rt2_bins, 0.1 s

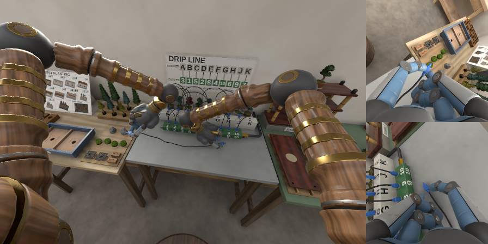R 680 -113 41, 21 -68 -71, -23 67 -71, 0, tips 0 33 124, 22 0 179, 0 -27 67, -22 -1 179. L 552 344 186, -22 67 -70, -21 67 71, 0, tips 0 -33 125, 15 0 177, 0 27 67, -13 0 175. Base. Camera 120 15 700, 72 12 -68, 16 -99 0

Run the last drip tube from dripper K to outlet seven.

0 128 128 128 128 128 128 255 128 128 128 128 128 128 128 128 128 128 128 128 128 128 128 128 128 128 255 128 128 128 128 128 128 128 128 128 128 128 128 128 128 128
